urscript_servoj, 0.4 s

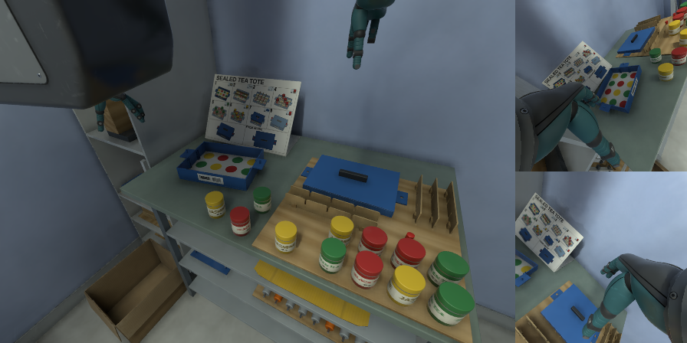R joints 7 147 -35 140 60 -6 74, 376 -411 418, 0 0 -100, 100 0 0, 96, tips 15 -12 123, 24 105 124, 6 106 125, -10 40 66. L joints -44 61 12 143 53 -50 -7, 303 246 244, 0 0 -100, -71 71 0, 96, tips 15 12 123, 21 -106 124, 4 -106 125, -13 -107 122. Torso joints 537. Base. Camera -242 -351 532, 77 23 -59, 26 -97 -5
servoj([0.1162, 2.5659, -0.6146, 2.4392, 1.0475, -0.1066, 1.2848]) # right
rq_move(0) # right
set_thumb([0.015, -0.012, 0.123]) # right
set_index([0.024, 0.105, 0.124]) # right
set_middle([0.006, 0.106, 0.125]) # right
set_ring([-0.010, 0.040, 0.066]) # right
servoj([-0.7715, 1.0629, 0.2026, 2.4906, 0.9277, -0.8696, -0.1220]) # left
rq_move(0) # left
set_thumb([0.015, 0.012, 0.123]) # left
set_index([0.021, -0.106, 0.124]) # left
set_middle([0.004, -0.106, 0.125]) # left
set_ring([-0.013, -0.107, 0.122]) # left
set_torso([0.537])
set_base([0.000, 0.000, 0.0000])

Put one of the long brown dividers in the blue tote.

servoj([0.2379, 2.2892, -0.7235, 2.4678, 0.8575, -0.3592, 1.3055]) # right
rq_move(25) # right
set_thumb([0.015, -0.004, 0.125]) # right
set_index([0.024, 0.097, 0.126]) # right
set_middle([0.006, 0.101, 0.126]) # right
set_ring([-0.010, 0.040, 0.065]) # right
servoj([-0.7709, 1.0640, 0.2039, 2.4899, 0.9296, -0.8701, -0.1227]) # left
set_base([0.000, 0.000, 0.0006])
